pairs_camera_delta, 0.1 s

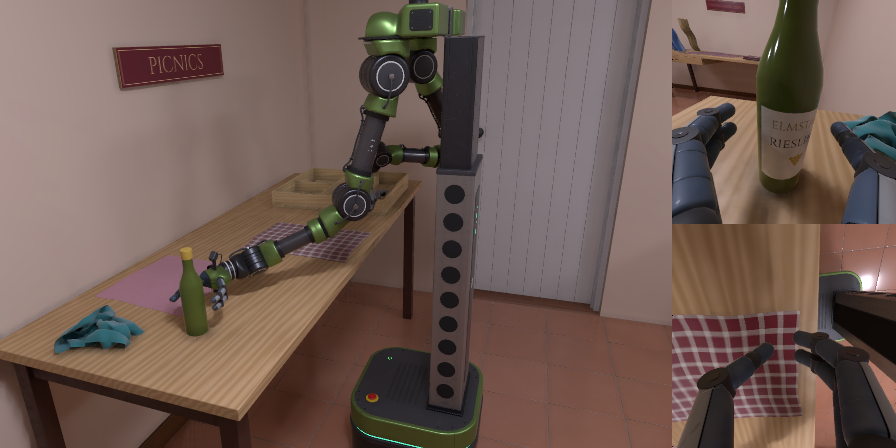R 103 -55 1975, 3 94 34, 93 9 -35, 21, tips 0 -20 145, 12 18 146, -12 18 147. L -375 203 1345, -27 42 -87, -96 -6 26, 105, tips 0 62 146, 12 -60 147, -12 -61 147. Base. Camera 726, -3 -94 -34

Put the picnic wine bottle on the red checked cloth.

R: thumb thumb_x=+0 thumb_y=+0 thumb_z=+0 index index_x=+0 index_y=+0 index_z=+0 middle middle_x=+0 middle_y=+0 middle_z=+1 | L: position x=-3 y=+5 z=-10 rotation rx=+0.1 ry=+0.1 rz=+0.0 grip=+1 thumb thumb_x=+0 thumb_y=+0 thumb_z=+0 index index_x=+0 index_y=+0 index_z=+0 middle middle_x=+0 middle_y=+0 middle_z=+0 | base forward=+0 left=+0 turn_left=+0.0
